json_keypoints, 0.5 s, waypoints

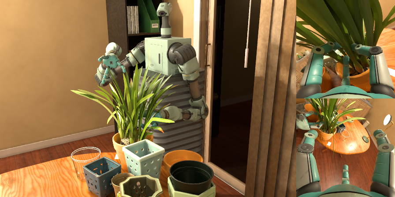R 428 58 1134, 46 80 -37, 87 -50 1, 142, tips 0 -82 147, 71 41 147, -71 41 147. L 411 386 955, 93 33 17, 34 -94 1, 34, tips 0 23 144, 22 -10 146, -25 -12 146. Camera 937 1420 1398, -46 -84 -28, -87 49 -3
{"right": {"points": [372.4, -38.8, 1178.5, 357.8, 97.8, 1132.9, 498.4, 17.2, 1134.4], "thumb": [0.0, -81.8, 146.7], "index": [70.7, 40.7, 146.7], "middle": [-70.7, 40.7, 146.8]}, "left": {"points": [300.0, 345.8, 934.0, 420.3, 360.5, 954.9, 402.1, 411.3, 954.6], "thumb": [0.0, 22.9, 144.2], "index": [21.7, -10.3, 145.7], "middle": [-25.2, -12.5, 145.7]}}

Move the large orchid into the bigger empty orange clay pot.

{"right": {"points": [372.8, -39.2, 1178.1, 358.3, 97.5, 1132.7, 498.9, 16.9, 1134.2]}, "left": {"points": [300.8, 345.5, 931.6, 421.8, 358.2, 951.5, 403.3, 411.0, 951.6], "thumb": [0.0, 27.2, 147.2], "index": [24.7, -14.4, 147.4], "middle": [-23.5, -13.8, 147.2]}}
